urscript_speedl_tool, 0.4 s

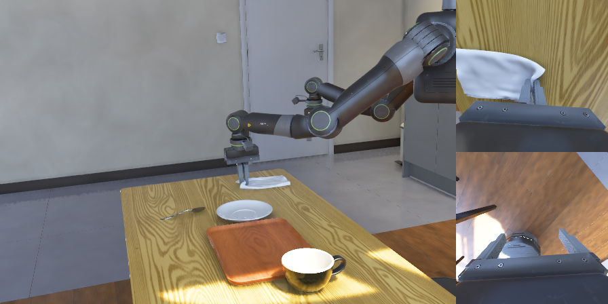R 341 456 2027, 0 100 0, 52 0 86, 110. L 26 506 1592, 4 100 1, -98 4 -19, 6. Camera 1271, -1 24 97, 100 6 0

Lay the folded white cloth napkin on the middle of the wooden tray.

speedl(in_tool([0.000, 0.000, 0.000, 0.00, 0.00, 0.00]), a=5) # right
rq_move(0) # right
speedl(in_tool([0.001, -0.036, -0.085, -0.08, -0.01, -0.01]), a=5) # left
rq_move(255) # left
